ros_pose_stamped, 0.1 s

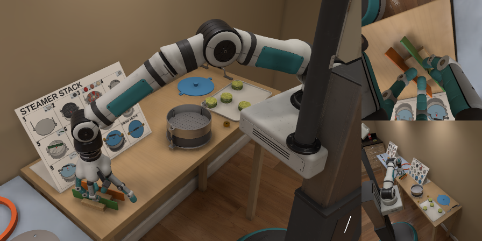R 273 662 942, 0 0 -100, 82 57 0, 96, tips 0 -119 127, 15 -5 147, 15 20 147, -14 20 147, -16 -5 147. Base. Camera -522 874 1763, 68 -44 -58, -55 -83 -2
pose: {position: {x: 0.2725, y: 0.6618, z: 0.9418}, orientation: {x: 0.462, y: 0.887, z: 0.000, w: 0.001}}
gripper: {position: 0.0962}
thumb: {thumb_x: 0.0000, thumb_y: -0.1191, thumb_z: 0.1266}
index: {index_x: 0.0154, index_y: -0.0054, index_z: 0.1471}
middle: {middle_x: 0.0146, middle_y: 0.0197, middle_z: 0.1468}
ring: {ring_x: -0.0145, ring_y: 0.0199, ring_z: 0.1470}
little: {little_x: -0.0159, little_y: -0.0048, little_z: 0.1471}
base: {forward: 0.0000, left: 0.0000, turn_left: 0.000}

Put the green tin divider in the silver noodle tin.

pose: {position: {x: 0.2728, y: 0.6606, z: 0.9326}, orientation: {x: 0.462, y: 0.887, z: -0.001, w: 0.001}}
gripper: {position: 0.0964}
thumb: {thumb_x: 0.0000, thumb_y: -0.1190, thumb_z: 0.1267}
index: {index_x: 0.0154, index_y: -0.0053, index_z: 0.1473}
middle: {middle_x: 0.0146, middle_y: 0.0195, middle_z: 0.1468}
ring: {ring_x: -0.0143, ring_y: 0.0198, ring_z: 0.1470}
little: {little_x: -0.0154, little_y: -0.0052, little_z: 0.1473}
base: {forward: -0.0001, left: 0.0002, turn_left: 0.000}
